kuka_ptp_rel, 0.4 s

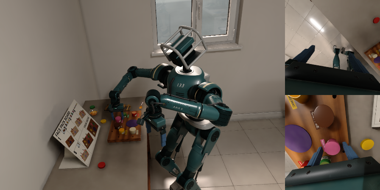R joints 60 75 -75 109 -102 79 -24, 392 -377 55, 0 0 -100, 85 -53 0, 65. L joints 116 52 -93 88 106 -108 39, 470 299 351, 0 0 -100, 0 -100 0, 110. Torso joints 375. Base. Camera 892 992 1017, -42 -77 -47, -85 51 -9

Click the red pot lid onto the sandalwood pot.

R: PTP_REL {A1 4.33, A2 -3.19, A3 1.46, A4 -0.31, A5 2.44, A6 4.44, A7 4.81}
L: PTP_REL {A1 0.00, A2 -0.05, A3 0.00, A4 -0.09, A5 0.00, A6 -0.02, A7 -0.04}
